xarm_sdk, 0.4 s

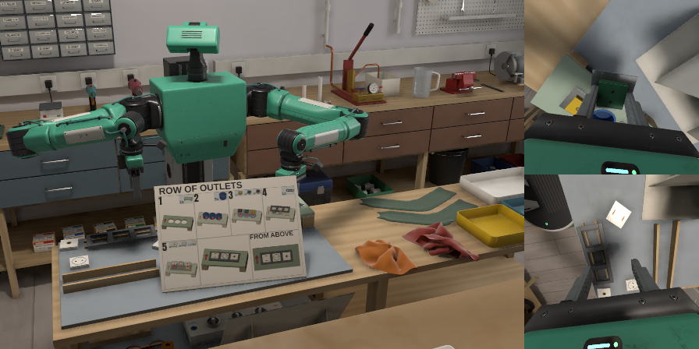R 436 -337 213, 0 -1 -100, 100 -7 1, 64. L 570 135 137, 0 -1 -100, 49 -87 1, 43. Base. Camera 2071 -631 942, -84 37 -39, 41 91 0
right.set_servo_cartesian([436.2, -337.0, 212.7, 179.7, 0.4, 86.0])
right.set_gripper_position(494)
left.set_servo_cartesian([569.7, 135.4, 136.7, 179.4, 0.0, 29.2])
left.set_gripper_position(332)
base.move(0.0, 0.0, 0.0)

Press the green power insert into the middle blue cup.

right.set_servo_cartesian([436.3, -336.8, 212.7, 179.7, 0.4, 86.0])
left.set_servo_cartesian([524.3, 112.1, 153.2, 179.8, 0.1, 56.3])
left.set_gripper_position(246)
